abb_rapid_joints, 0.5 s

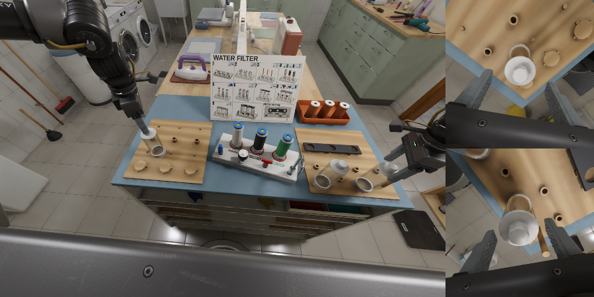R joints 130 68 -136 112 -78 10 -121, 419 -502 1027, 0 -1 -100, 94 -34 0, 71. L joints 121 40 -122 108 -72 19 94, 507 318 1071, 0 0 -100, -87 -50 0, 77. Torso joints 780. Camera 124 6 1467, 59 5 -80, 9 -100 0
T_ROB_R: MoveAbsJ [130.3,67.6,-135.5,111.6,-78.2,10.4,-120.7], vmax, fine, tool0;
T_ROB_R: g_MoveTo 70.7;
T_ROB_L: MoveAbsJ [121.0,40.2,-122.0,107.7,-72.3,18.9,93.8], vmax, fine, tool0;
T_ROB_L: g_MoveTo 76.7;
Set_torso [779.8];

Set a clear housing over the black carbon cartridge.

T_ROB_R: MoveAbsJ [124.0,68.1,-136.3,110.9,-72.6,6.5,-120.6], vmax, fine, tool0;
T_ROB_R: g_MoveTo 73.7;
T_ROB_L: MoveAbsJ [121.0,40.3,-122.0,107.8,-72.3,18.9,93.7], vmax, fine, tool0;
